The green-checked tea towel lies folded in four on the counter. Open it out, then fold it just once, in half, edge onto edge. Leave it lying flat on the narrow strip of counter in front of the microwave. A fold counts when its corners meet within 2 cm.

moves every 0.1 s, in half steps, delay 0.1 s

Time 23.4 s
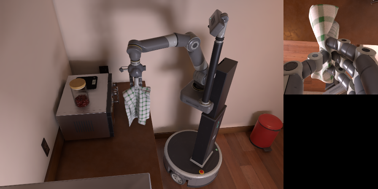C540 R485725533499600499488501599001t500485675i530499676m500509679r470500676e576664571

R501498485496500500500
R499498479494500499500
R500496473494500499500
R500496466493500501500
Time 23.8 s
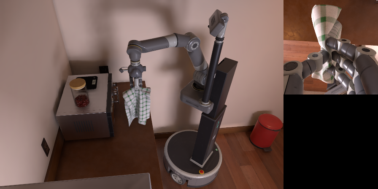C540 R485725530500600497488503599001t500485675i530499676m500509679r470500676e575665570

R501496460491500500500
R501496455489500499500
R498498452488500498500e493510483
R498500447487500500500
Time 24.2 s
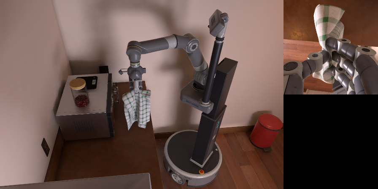C540 R485724521500600490488510599001t500485675i530499676m500509679r470500676e574666568

R499500441487500500500
R500498439487500500500
R498498438485500499500
R498498438485500499500
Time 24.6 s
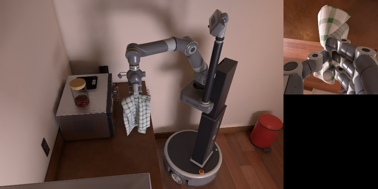C540 R484724508501598481488519597001t500485675i530499676m500509679r470500676e571669564

R495498439485500499500
R496496437485502499500
R496496437484502501500
R499494436484500501500
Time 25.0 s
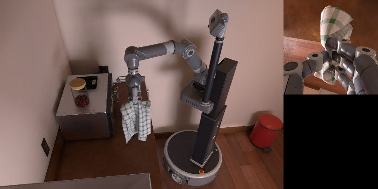C540 R483724494502596471489529595001t500485675i530499676m500509679r470500676e567673560

R500494439485500499500
R498496443485500499500
R497498445487500500500
R500500448487500500500
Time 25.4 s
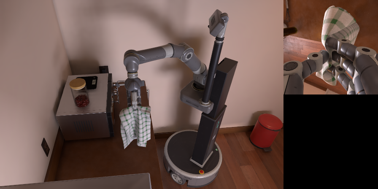C540 R483723479503592461489539591001t500485675i530499676m500509679r470500676e564677557

R501500451487500500500
R499500454487500500500t500509496
R498498456488500501500
R500500462491500500500
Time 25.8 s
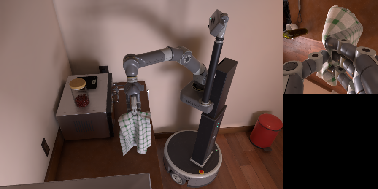C540 R483723468503588453489547587001t500485675i530499676m500509679r470500676e561680554

R500500469493500501500
R499500477494502499500
R497500487494502499500
R498500495
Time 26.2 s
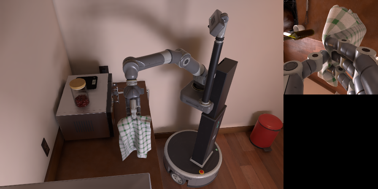C540 R483724460503585448490552585001t500485675i530499676m500509679r470500676e559684551

R501500503
R501504507
R500512513
R499518520502500501500
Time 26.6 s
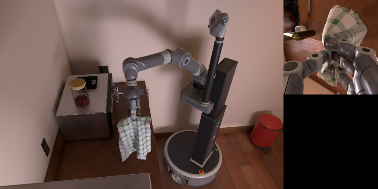C540 R482724460503585447490553584001t500485675i530499676m500509679r470500676e560683552

R496522525
R494524529503500499500
R497530532503500499500
R499534533504500502500
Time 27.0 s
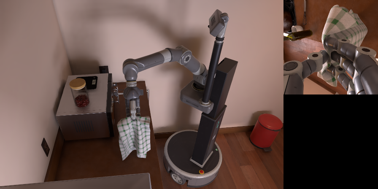C540 R481729465503585448490552585001t500485675i530499676m500509679r470500676e561680555

R500534536504500500500
R498534539504500500500
R493536539504500500500
R493536539504500500500
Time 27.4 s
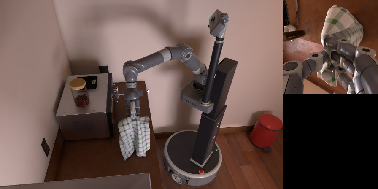C540 R481737473503587450490550586001t500485675i530499676m500509679r470500676e563676559

R494534537
R495532536504500500500
R496530534506500501500
R497532532506500501500
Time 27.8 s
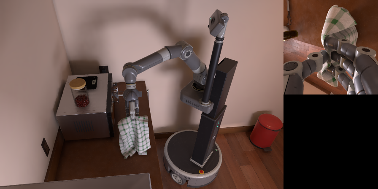C540 R479744480503588452490548587001t500485675i530499676m500509679r470500676e564675562

R499534538506500501500
R498536544507500499500
R497540546509500500500
R496544543509500500500
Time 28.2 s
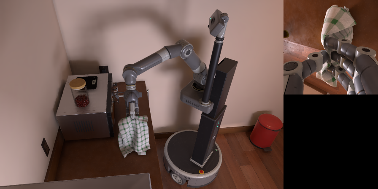C540 R479753490502590456490544589001t500485675i530499676m500509679r470500676e564674563

R495542540509500500500
R493540539510500503500
R496536534508500502500
R499532529509500500500
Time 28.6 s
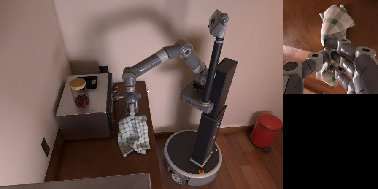C540 R477762499502593463489537592001t500485675i530499676m500509679r470499675e563673565

R500530527509500500500
R498524521506500501500
R498516517
R499510511502500501500
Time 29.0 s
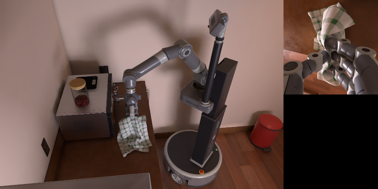C540 R477769505501595468489532594001t500485675i530499676m500509679r470499675e563674564

hold
hold
hold
hold
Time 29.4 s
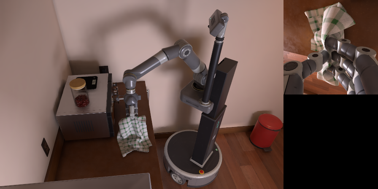C540 R477770506501595468489531594001t500485675i530499676m500509679r470499675e563674565

hold
hold
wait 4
R499500506
R499502511503500499500
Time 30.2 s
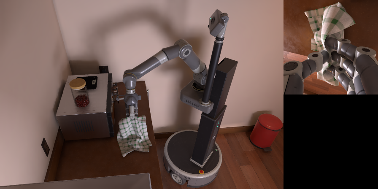C540 R477770506501595469489531594001t500485675i530499676m500509679r470499675e563674565

R498506517504500500500
R500510522504500500500
R499512529504500500500
R496512534506500501500
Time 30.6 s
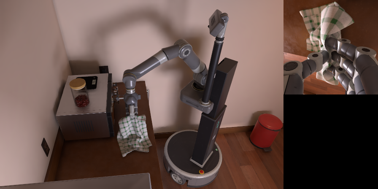C540 R476772511501596471489529595001t500485675i530499676m500509679r470499675e563674565

R495514536509500500500
R497516537509500500500
R497518541509500500500
R498518544509500500500
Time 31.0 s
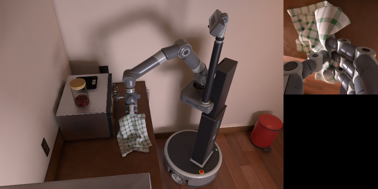C540 R476775519501597477489523597001t500485675i530499676m500509679r470499675e562674566

R498520544509500500500
R498522539508500502500
R500520536508500502500
R500520534509500500500
